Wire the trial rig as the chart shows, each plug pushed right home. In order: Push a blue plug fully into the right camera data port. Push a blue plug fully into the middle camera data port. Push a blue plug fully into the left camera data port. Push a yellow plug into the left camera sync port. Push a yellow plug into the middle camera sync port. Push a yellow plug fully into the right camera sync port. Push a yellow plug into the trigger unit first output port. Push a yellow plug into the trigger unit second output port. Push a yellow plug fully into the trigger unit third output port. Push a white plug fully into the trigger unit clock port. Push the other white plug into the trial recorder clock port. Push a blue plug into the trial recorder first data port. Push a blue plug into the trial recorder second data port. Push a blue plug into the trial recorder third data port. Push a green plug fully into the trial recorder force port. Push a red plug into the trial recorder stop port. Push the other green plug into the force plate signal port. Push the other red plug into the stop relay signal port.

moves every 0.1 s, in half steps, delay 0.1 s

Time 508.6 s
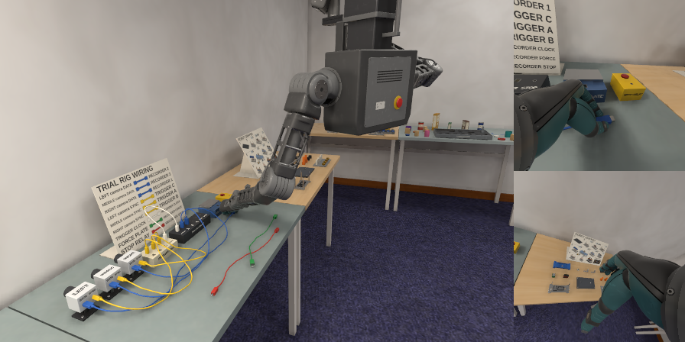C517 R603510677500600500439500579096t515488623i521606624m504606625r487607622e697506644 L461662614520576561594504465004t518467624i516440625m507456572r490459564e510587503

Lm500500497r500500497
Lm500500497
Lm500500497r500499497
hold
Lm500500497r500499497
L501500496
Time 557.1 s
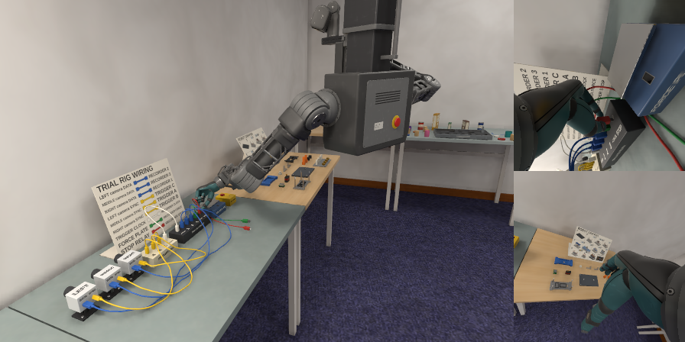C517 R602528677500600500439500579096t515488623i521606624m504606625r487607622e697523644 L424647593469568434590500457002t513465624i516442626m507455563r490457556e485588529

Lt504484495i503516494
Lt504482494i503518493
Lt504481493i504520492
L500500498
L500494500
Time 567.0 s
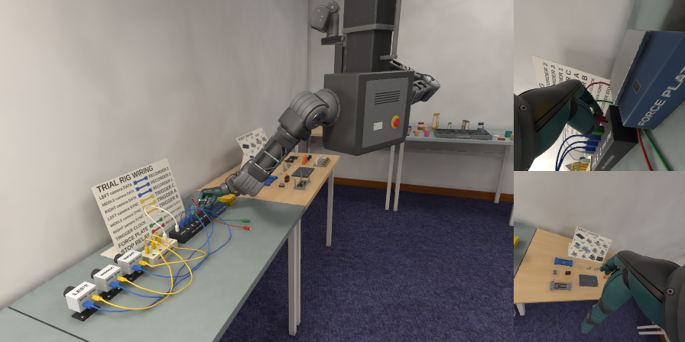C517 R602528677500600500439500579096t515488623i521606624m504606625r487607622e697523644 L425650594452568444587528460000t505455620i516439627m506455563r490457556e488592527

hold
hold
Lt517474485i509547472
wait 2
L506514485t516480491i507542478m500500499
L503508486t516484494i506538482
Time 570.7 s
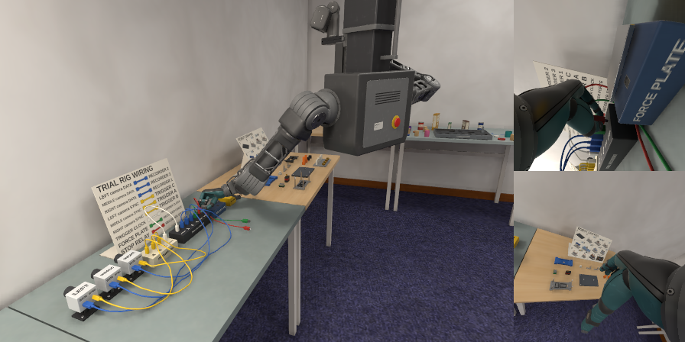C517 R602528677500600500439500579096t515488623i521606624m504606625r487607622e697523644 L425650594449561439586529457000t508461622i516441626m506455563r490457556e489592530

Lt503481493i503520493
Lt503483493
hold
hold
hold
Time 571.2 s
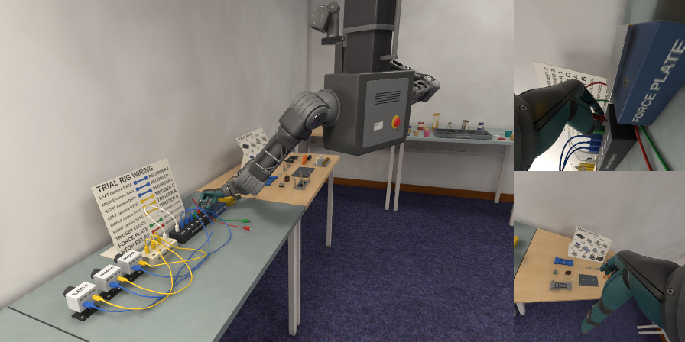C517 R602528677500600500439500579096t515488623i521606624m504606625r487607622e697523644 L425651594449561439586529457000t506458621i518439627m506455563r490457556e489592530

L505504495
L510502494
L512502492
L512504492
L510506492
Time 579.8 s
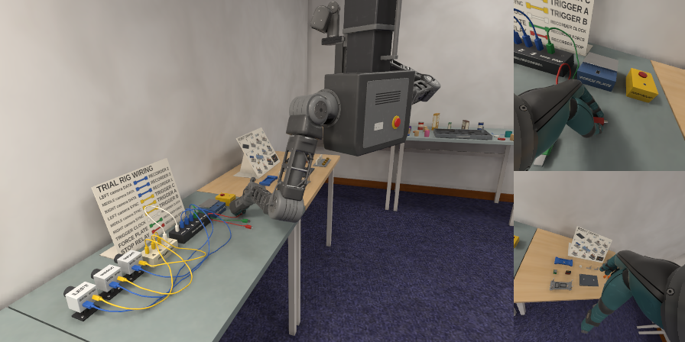C517 R603528677500600500439500579096t515488623i521606624m504606625r487607622e697523644 L471661612512574566598481504004t505467624i516441626m506455563r490457556e517605496

Lt507504501m500501507r500502508
Lm500500506
Lt502499500i499498500m500500503r500500504
Lm500500502
Lt501499500i499499501m500500502
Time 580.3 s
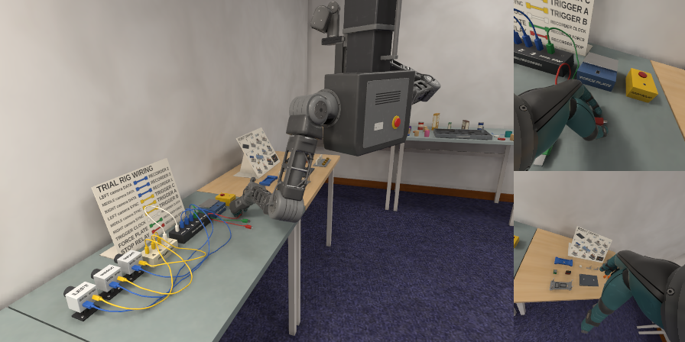C517 R603528677500600500439500579096t515488623i521606624m504606625r487607622e697523644 L471661612512574566598481504014t514474624i515433625m506457571r490460565e517605496

Lr500500501
Li499499501m500499502
L500498498
L499486496500504502500
L498472491501508504500m500500501
L494468480502518511500i500501500
L492474472502526517500
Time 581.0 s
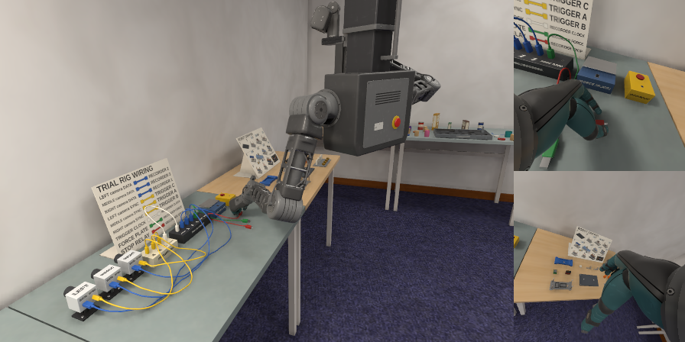C517 R603528677500600500439500579096t515488623i521606624m504606625r487607622e697523644 L470657611513574566598483500014t514473624i515432626m506457574r490460566e515604494

L490484463501532521500i500501499
L490486465501532521500e455458447
L493488468501530521500e456456451
L494488472502528517500e462462461
L498494481502518511500e479476475
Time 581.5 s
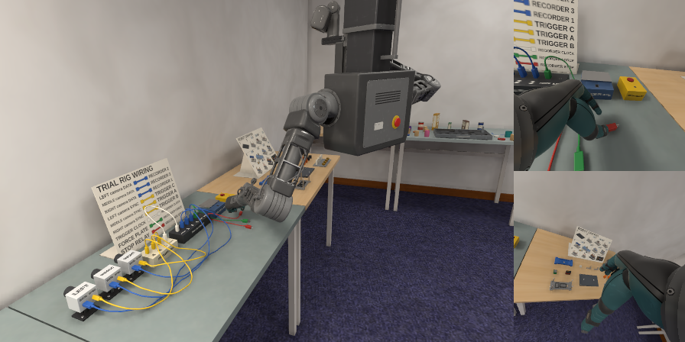C517 R602528677500600500439500579096t515488623i521606624m504606625r487607622e697523644 L469654602516576563597500474014t514473624i515433625m506457574r490460566e506595481

hold
hold
hold
hold
L505506507500494500500
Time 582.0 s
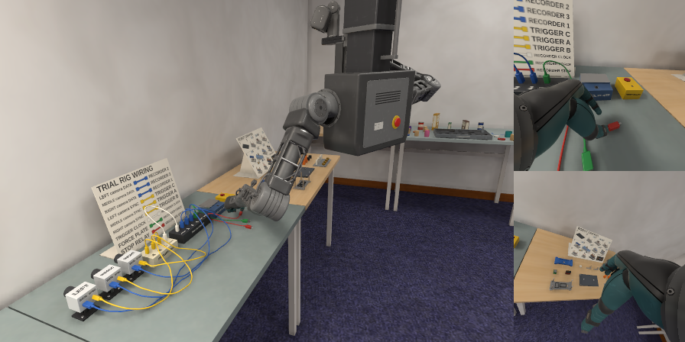C517 R603528677500600500439500579096t515488623i521606624m504606625r487607622e697523644 L468653601517576562595503469014t514473624i515433625m506457574r490460566e503592478

L510512519500490500500
L519520527500484500500
L516526528500484500500
L513532523500486500500
L506532518
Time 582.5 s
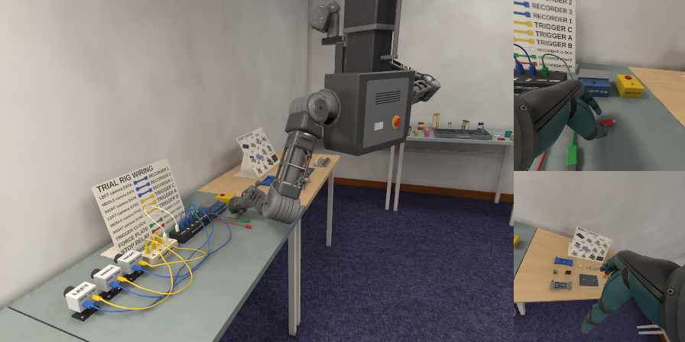C517 R603528677500600500439500579096t515488623i521606624m504606625r487607622e697523644 L471657606511576564598503479014t514473624i515433625m506457574r490460566e512599483

L502528509
L499520504
L500512502
hold
hold
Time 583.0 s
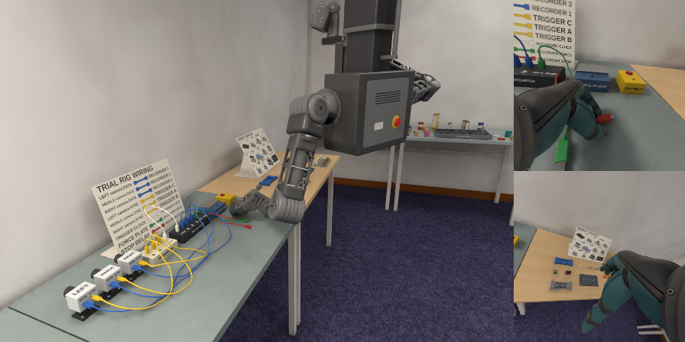C517 R602528677500600500439500579096t515488623i521606624m504606625r487607622e697523644 L471662608510576564598504481013t516473624i515433625m506457574r490460566e517603488

Lt498496500i500504500
hold
Lt498496500
Lt498495500i500504500
Lt498495500i500504501
Lt498494499i500504500
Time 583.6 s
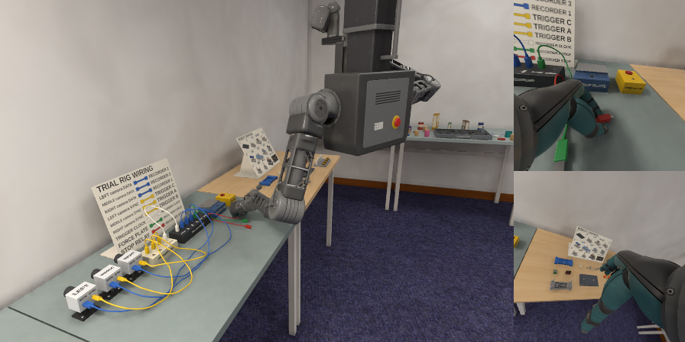C517 R603528677500600500439500579096t515488623i521606624m504606625r487607622e697523644 L472662608510576564598503481008t517470625i515438625m506457574r490460566e517603488

Lt498494499i501506500
L500504498t498494500i501507500
Lt498500500i500502500
Lt498493498i501507497m500500499r500500499
Lt499486494i502514493m500500497r500500497
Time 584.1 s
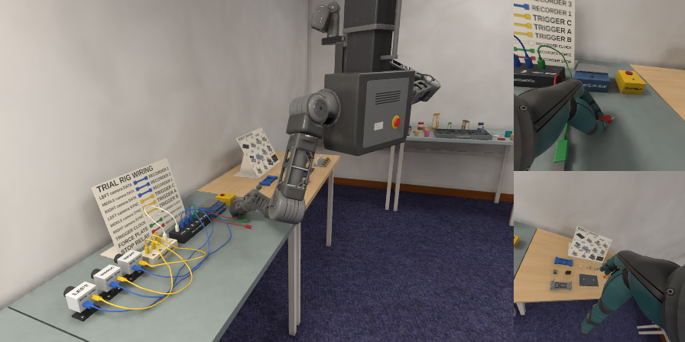C517 R603528677500600500439500579096t515488623i521606624m504606625r487607622e697523644 L471662608510576564598504481002t517466625i516441627m506457574r490460566e517603488

Lt500481493i503518492
Lm500500497r500500497
Lm500500497r500500497
Lm500500497
Lm500500497r500500497
hold
Lm500500497r500499497
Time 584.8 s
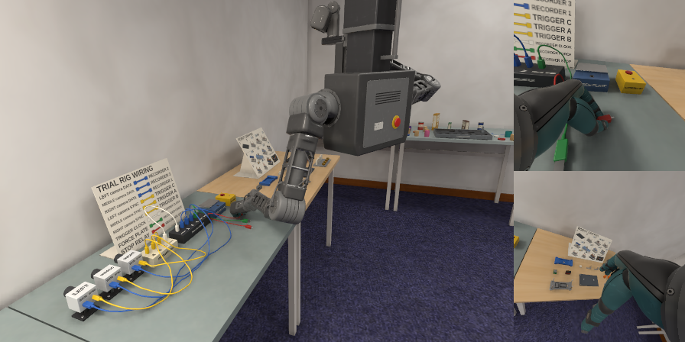C517 R603528677500600500439500579096t515488623i521606624m504606625r487607622e697523644 L472662608510576564598504481001t518465624i516443625m507456568r490460560e517603488

L500494498
L503478497
L503454497496500501500t500484495i503515495m500500497r500499498e479488483
L501434496491500502500t500490497i502509497e466482480
L490420498483502504500t499492498i501508498m500499498r500499499
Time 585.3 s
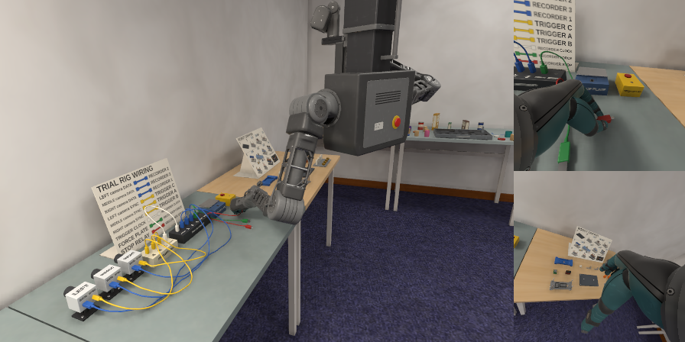C517 R603528677500600500439500579096t515488623i521606624m504606625r487607622e697523644 L472656607509577563598504481001t517465624i516442625m507456565r490458557e516602487

L480420498474504506500t500491497i501511496m500499499r500498499
L472424496465506508500t501489496i502512495
L470432495463506508500t501486496i502514495r500499500
L468440497463506508500t502484494i503515494
L466448496463506510500t502483494i503517494
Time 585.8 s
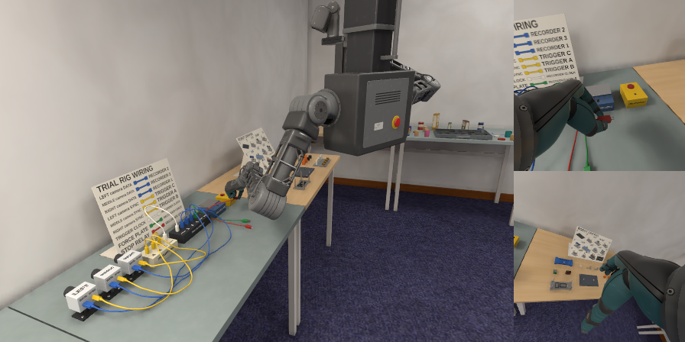C517 R603528677500600500439500579096t515488623i521606624m504606625r487607622e697523644 L466638605505591541597505477001t516465624i516442625m507455563r490456556e501596487

L462460495463506510500t502485494i503516494
L459472493463504508500t501488496i501514495
L457486492463504508500t500493498i500509497m500500499
L457494492463506510500t501493498
L455500492463506510500
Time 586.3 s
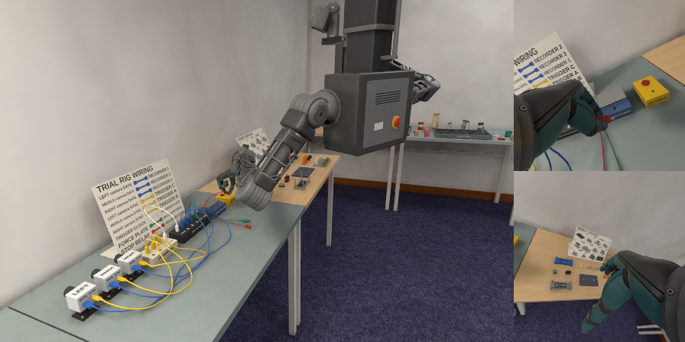C517 R603528677500600500439500579096t515488623i521606624m504606625r487607622e697523644 L456631602498600510596504471002t517465624i516442626m507455563r490457556e490593498

L453500491463504510500
L453500491463504508500e469482544
L454500494463506508500
L453502491463506510500
L455502492463504510500
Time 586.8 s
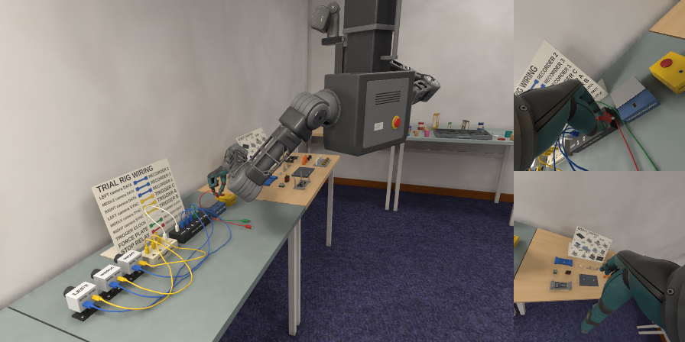C517 R602528677500600500439500579096t515488623i521606624m504606625r487607622e697523644 L443631599490597478594502465002t517465624i516442626m507455562r490457556e483589508

L455504492463504510500
L457506492465506510500
L459510491463506510500
L461514491463504508500
L463518494465504508500
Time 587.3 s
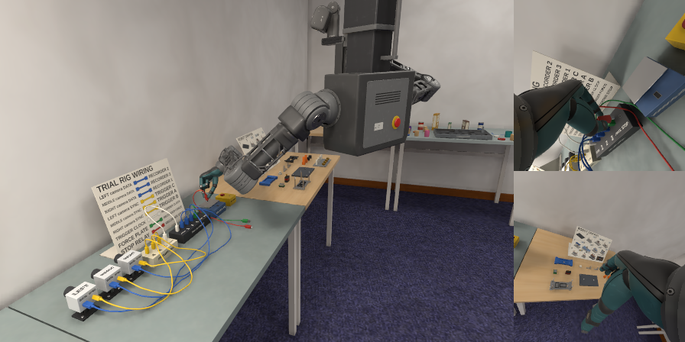C517 R603528677500600500439500579096t515488623i521606624m504606625r487607622e697523644 L432632595480583448592498461002t517465624i516442626m507455562r490457556e479585519

L463522494465506508500
L469534493470506507500
L479548495480504506500
L491552496489502504500
L497544497m500500501
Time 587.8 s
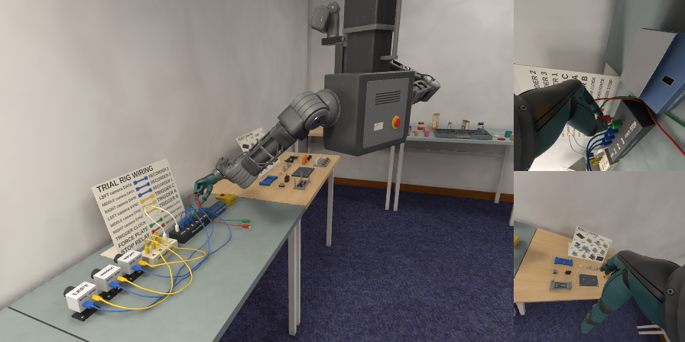C517 R603528677500600500439500579096t515488623i521606624m504606625r487607622e697523644 L424640593473567430591494459002t517465624i516442626m507455562r490457556e480584530

L500528500
hold
L500504500
hold
hold
hold
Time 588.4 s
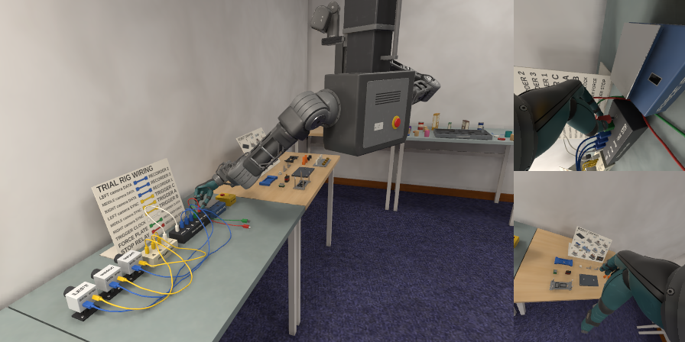C517 R603528677500600500439500579096t515488623i521606624m504606625r487607622e697523644 L423645593473566430591494459002t517465624i516442626m507455563r490457556e482585532

L502502500503500507500
L502504502504500511500
L504508501504500509500
L500510502
L500512500
L500510500
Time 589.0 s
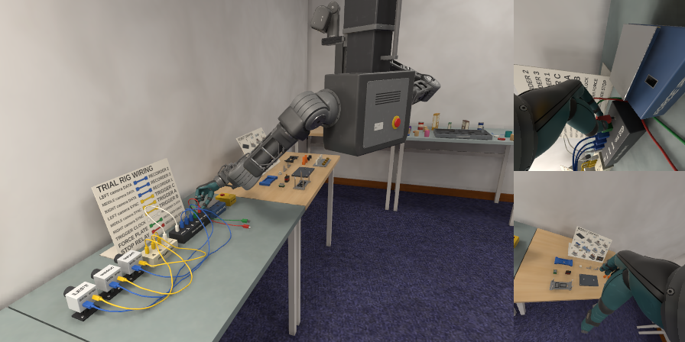C517 R603528677500600500439500579096t515488623i521606624m504606625r487607622e697523644 L424646593469566431591500459002t517465624i516442626m507455563r490457556e483586532

L500506500
Lt503490497i502510497
Lt503488496i502512496
Lt503486496i502514495
Lt503485495i502516494
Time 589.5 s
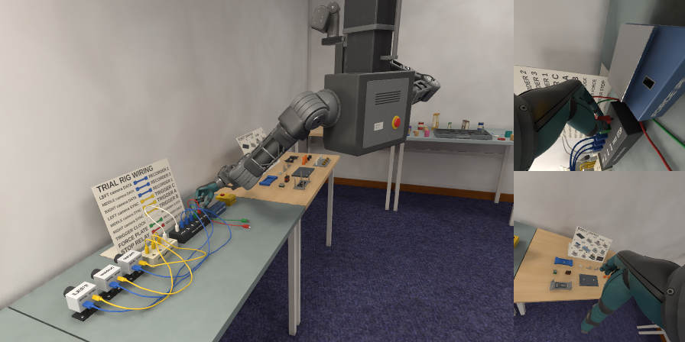C517 R602528677500600500439500579096t515488623i521606624m504606625r487607622e697523644 L423647594469566431591500459001t516465624i516442626m507455563r490457556e483586532

Lt504483494i503517493
Li503518493
hold
Lt503482494
hold
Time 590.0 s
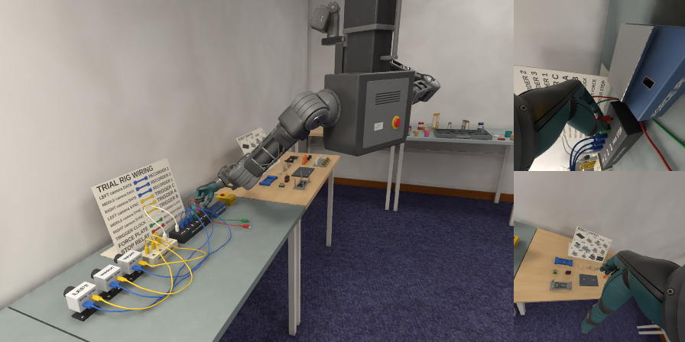C517 R603528677500600500439500579096t515488623i521606624m504606625r487607622e697523644 L424647594469566431591500459001t517465624i516442625m507455563r490457556e483586532

L501504496503500503500t505472488i506527487r500501501
L504504493511500507500t507462479i509538477
L504504491512500509500t507461478i509538476
L504508491508500508500i509539476r500500499
L505512495506500510500
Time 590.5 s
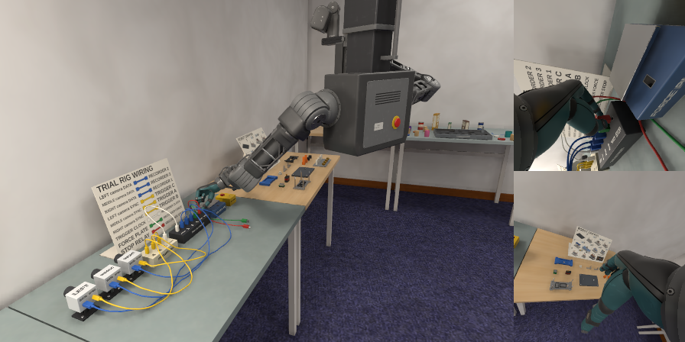C517 R602528677500600500439500579096t515488623i521606624m504606625r487607622e697523644 L424647593466569436591507459000t517463624i516442625m507455563r490457557e483587529

L506514493504500509500
L506516493503500507500
L504516493501500504500
L504518493
L504520493
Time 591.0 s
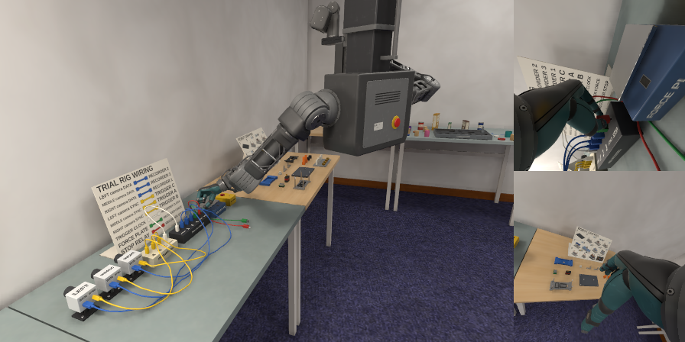C517 R602528677500600500439500579096t515488623i521606624m504606625r487607622e697523644 L425648593462568438590514459000t516462623i516441626m507455563r490457556e484588528

L504520493
L503518495t508464480i510541475
hold
L502514492
hold
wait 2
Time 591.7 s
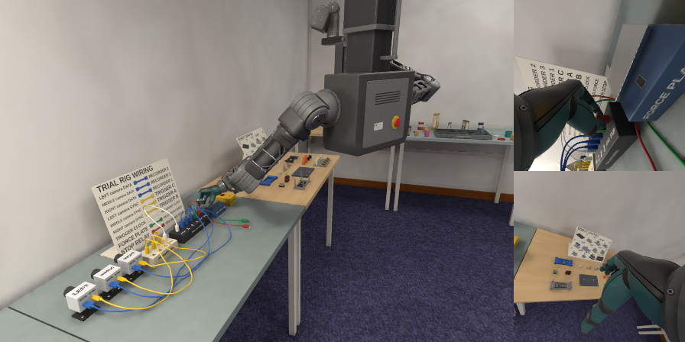C517 R602528677500600500439500579096t515488623i521606624m504606625r487607622e697523644 L425650593461568438590514459000t515461623i516441626m507455563r490457556e484589528

hold
L501506496500500500500t505481492i505523490
L500502500t501500500i500501500
L500500500t500502500i500498500
L502500502t500503500i500496500
L508492512t500510500i500491499m500500502r500501503e498494510
L515482526t500512500i500490499m500499504r500501505e498492518
L522462538t500509501i500494500m500500505r500501505
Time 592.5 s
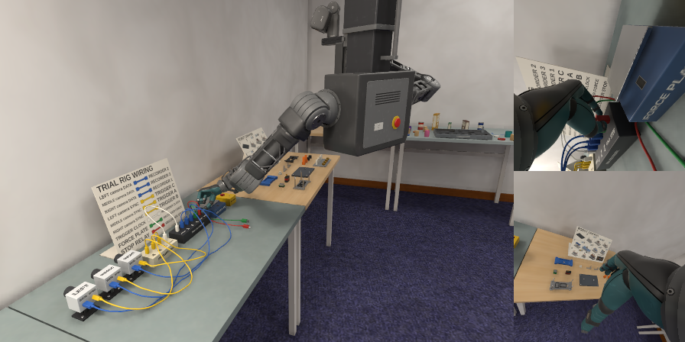C517 R603528677500600500439500579096t515488623i521606624m504606625r487607622e697523645 L425649594461568438590514459006t515467623i515436626m507455564r490458556e484588529

L526446539500500498500i500499500m499500506r500501506
L526438531505508489500m499501505r500501505
L523444516509516479500m500501504r500501504
L518456500510522474500t500499500m500501504
L517466496511524472500m500500502r500500501
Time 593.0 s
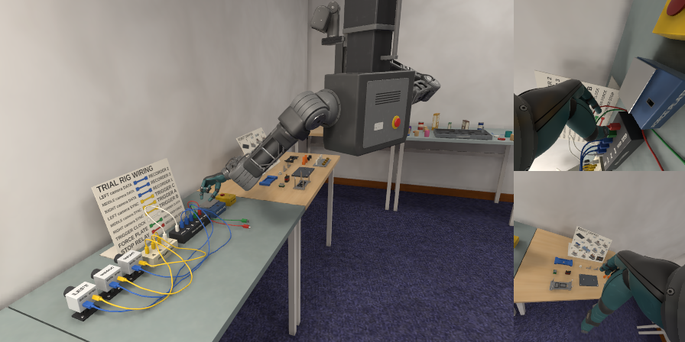C517 R603528677500600500439500579096t515488623i521606624m504606625r487607622e697523644 L431637602463573442589509455018t515476624i515430625m506456571r490460565e482586529

L515472495513524472500m500500502
L516476493513522472500
L514478491513522472500
L516480491513524472500
L516484491513524472500e482478451
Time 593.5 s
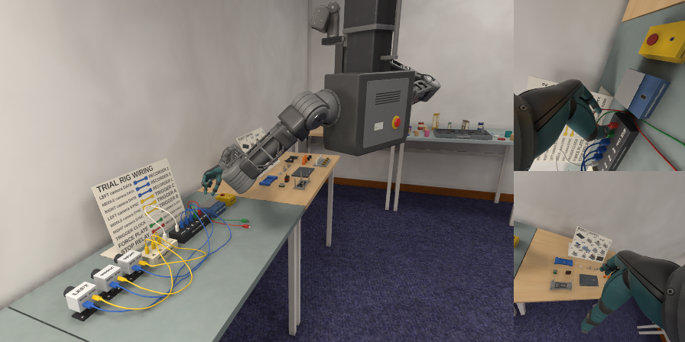C517 R603528677500600500439500579096t515488623i521606624m504606625r487607622e697523644 L436630601472586457578494438017t515475624i515430625m506456574r490460566e477583515

L516486491511524472500
L516490491511522472500
L521494490513522470500
L521498490513524470500
L521500490513524472500
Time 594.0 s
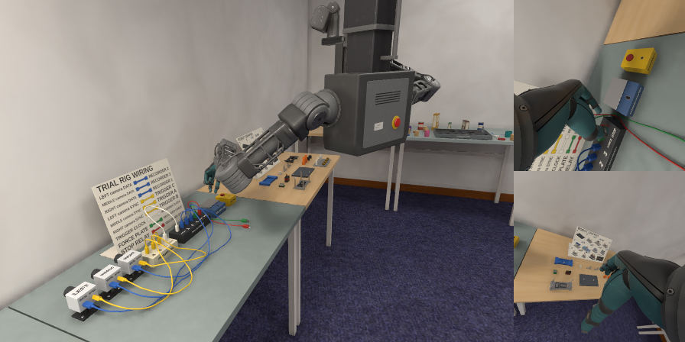C517 R603528677500600500439500579096t515488623i521606624m504606625r487607622e697523644 L441628599487595470560483422017t515475624i515430625m506456574r490460566e474578504

L521500490513524472500
L521500490513522470500
L519500490511522470500
L520498492511524472500
L520500492513524472500
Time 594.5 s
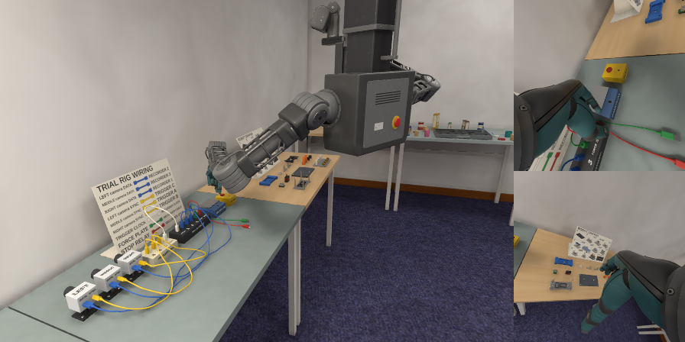C517 R603528677500600500439500579096t515488623i521606624m504606625r487607622e697523644 L447628597507598481538479410017t515475624i515430625m506456574r490460566e473575496

L521500490513522472500
L521502490513522472500
L521504490511524472500
L520510492511524470500
L518516492511524470500
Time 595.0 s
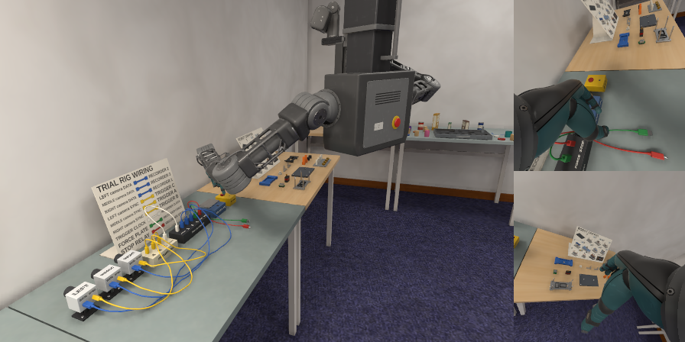C517 R603528677500600500439500579096t515488623i521606624m504606625r487607622e697523644 L453628595527595487514483402017t515475624i515430625m506456574r490460566e474575493

L518526494513522472500
L518532494513522472500
L518540494511524472500
L516544493511524472500
L518550494511522472500
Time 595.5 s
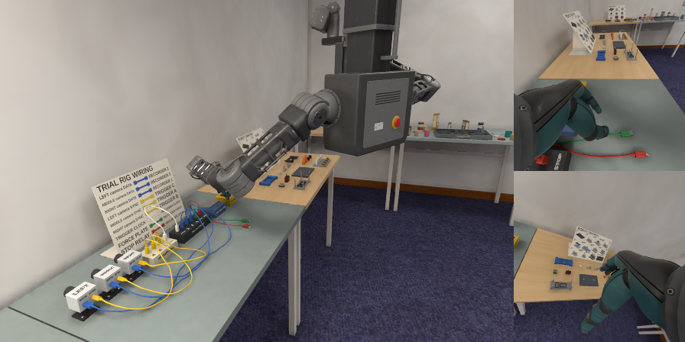C517 R603528677500600500439500579096t515488623i521606624m504606625r487607622e697523644 L459635593548587488490492401017t515475624i515430625m506456574r490460566e477580499

L518556494510520474500
L519562496508516481500
L515562499505512489500
L511554498501506494500
L506538499
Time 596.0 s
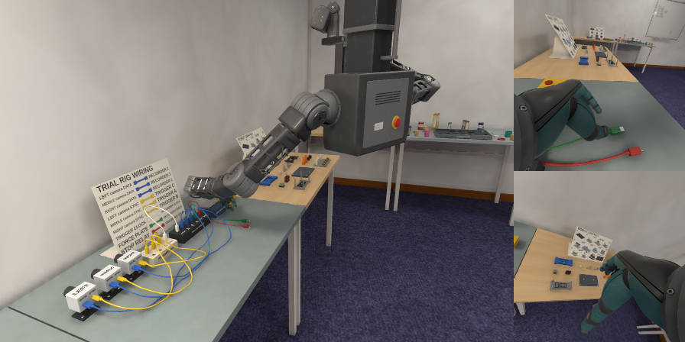C517 R603528677500600500439500579096t515488623i521606624m504606625r487607622e697523644 L464648592562577486474503404017t515475624i515430625m506456574r490460566e480586512

L502520500
hold
hold
hold
L500500498
